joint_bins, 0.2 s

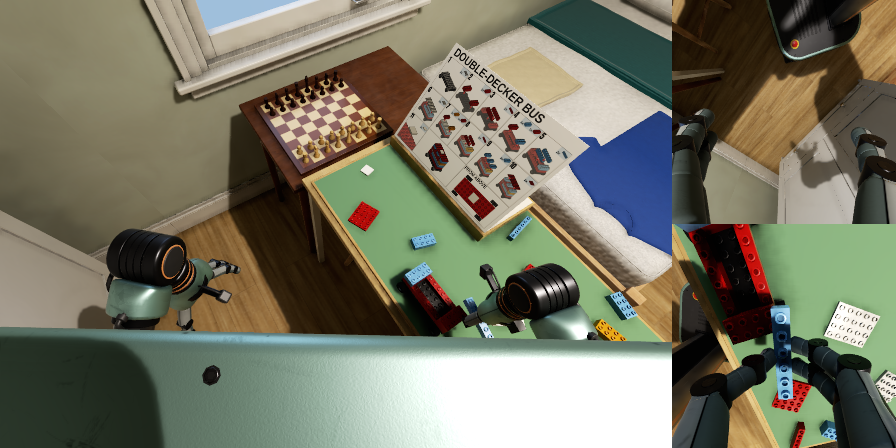R joints -34 28 131 21 -93 89, 246 -312 130, 1 -4 -100, 33 -94 4, 9, tips 0 -14 145, 12 12 147, -12 12 147. L joints -26 12 141 11 -114 -11, 258 257 196, 0 0 -100, -93 36 0, 126, tips 0 75 145, 12 -74 147, -12 -74 147. Torso joints 835. Base. Camera 114 1 817, 46 1 -89, 2 -100 0

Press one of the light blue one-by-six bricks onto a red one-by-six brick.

128 128 128 128 128 128 0 128 128 128 128 128 128 128 128 128 128 128 128 128 128 128 255 128 128 128 128 128 128 128 128 128 128 129 126 138
